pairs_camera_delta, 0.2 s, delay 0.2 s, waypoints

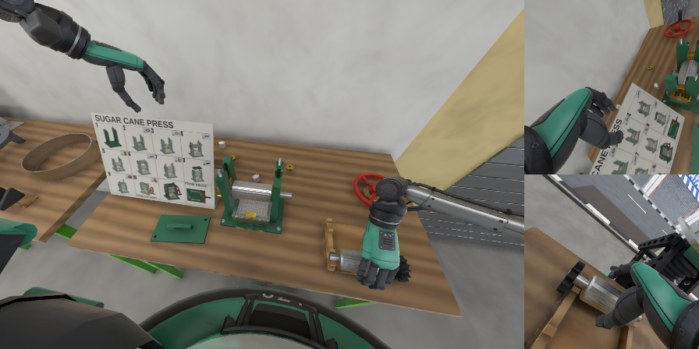R 289 235 468, 1 64 77, -15 76 -63, 80, tips 15 -1 125, 21 94 125, 4 95 125, -13 95 122, -28 94 107. L -290 -183 444, 2 64 77, -72 54 -44, 42, tips 15 -19 125, 21 -76 125, 4 -75 125, -12 -76 122, -27 -78 109. Base. Head 10 48. Camera 573, -1 -64 -77

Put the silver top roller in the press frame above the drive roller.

R: position x=+0 y=+9 z=+11 rotation rx=+0.1 ry=+0.4 rz=+0.4 grip=-1 thumb thumb_x=+0 thumb_y=+1 thumb_z=+0 index index_x=+0 index_y=+0 index_z=+0 middle middle_x=+0 middle_y=+0 middle_z=+0 ring ring_x=+0 ring_y=+0 ring_z=+0 little little_x=+0 little_y=+2 little_z=+0 | L: position x=+0 y=+0 z=+0 grip=+1 thumb thumb_x=+1 thumb_y=+1 thumb_z=+0 index index_x=-1 index_y=+0 index_z=+0 middle middle_x=+0 middle_y=+0 middle_z=+0 ring ring_x=+0 ring_y=+0 ring_z=+0 little little_x=+0 little_y=+0 little_z=+0 | base forward=+0 left=+0 turn_left=+0.0
